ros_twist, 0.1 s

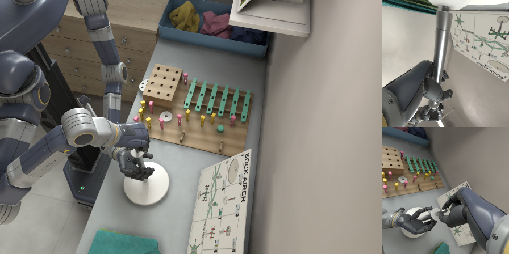R 388 -225 1118, -1 0 -100, 76 65 -1, 5, tips 16 32 125, 16 59 126, 7 44 74, -10 41 65, -22 40 59. L 415 -217 981, 74 13 66, -30 94 15, 29, tips 15 -25 124, 21 -69 125, 4 -69 125, -13 -69 122, -27 -72 109. Base. Camera 623 -575 1893, -10 50 -86, 97 25 3

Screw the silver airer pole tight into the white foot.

right_twist: {linear: {x: 0.000, y: 0.000, z: 0.000}, angular: {x: 0.00, y: 0.00, z: 0.00}}
right_gripper: {position: 0.007}
right_thumb: {thumb_x: -0.044, thumb_y: 0.017, thumb_z: 0.000}
right_index: {index_x: 0.040, index_y: -0.014, index_z: -0.002}
right_middle: {middle_x: 0.000, middle_y: 0.000, middle_z: 0.000}
right_ring: {ring_x: 0.000, ring_y: 0.000, ring_z: 0.000}
right_little: {little_x: 0.000, little_y: 0.000, little_z: 0.000}
left_twist: {linear: {x: 0.000, y: 0.000, z: 0.000}, angular: {x: 0.00, y: 0.00, z: 0.00}}
left_gripper: {position: 0.030}
left_thumb: {thumb_x: 0.000, thumb_y: 0.000, thumb_z: 0.000}
left_index: {index_x: 0.000, index_y: 0.000, index_z: 0.000}
left_middle: {middle_x: 0.000, middle_y: 0.000, middle_z: 0.000}
left_ring: {ring_x: 0.000, ring_y: 0.000, ring_z: 0.000}
left_little: {little_x: 0.000, little_y: 0.000, little_z: 0.000}
cmd_vel: {linear: {x: 0.000, y: 0.000}, angular: {z: 0.00}}
